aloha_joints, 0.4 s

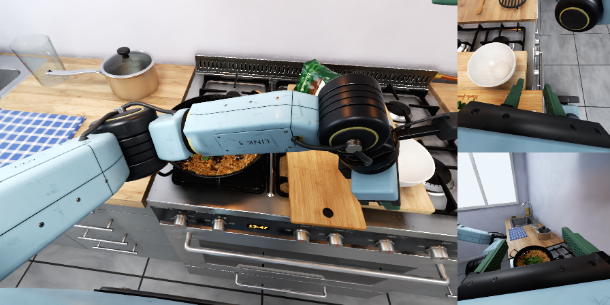R joints 42 34 5 115 -78 76 -29, 436 -191 447, 34 94 -7, 93 -33 17, 110. L joints 64 -5 -75 99 -123 71 -7, 321 -233 175, 7 -63 -77, -97 15 -20, 40. Torso joints 394. Camera 96 10 510, 63 8 -78, 12 -99 0
[1.109, -0.082, -1.306, 1.728, -2.143, 1.234, -0.122, 0.37, 0.726, 0.592, 0.088, 2.009, -1.353, 1.330, -0.513, 1.00, 0.394]

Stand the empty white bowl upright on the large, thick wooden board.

[1.109, -0.079, -1.306, 1.747, -2.143, 1.245, -0.107, 0.37, 0.726, 0.592, 0.087, 2.009, -1.353, 1.330, -0.513, 1.00, 0.394]
